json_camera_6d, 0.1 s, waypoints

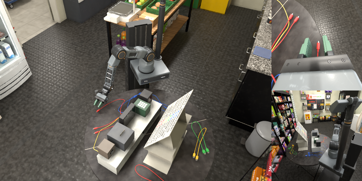R -329 128 1919, -47 87 -15, -84 -39 37, 35. Base. Camera 1535, 1 -70 -72
{"arm": {"position": [-0.329, 0.128, 1.919], "rotation": [-0.266, -0.306, -0.914, -0.842, -0.388, 0.375], "gripper": 0.035}, "base": [0.000, 0.000, 0.000]}

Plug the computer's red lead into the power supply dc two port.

{"arm": {"position": [-0.326, 0.147, 1.933], "rotation": [-0.262, -0.301, -0.917, -0.846, -0.385, 0.368], "gripper": 0.027}, "base": [0.000, 0.000, 0.001]}
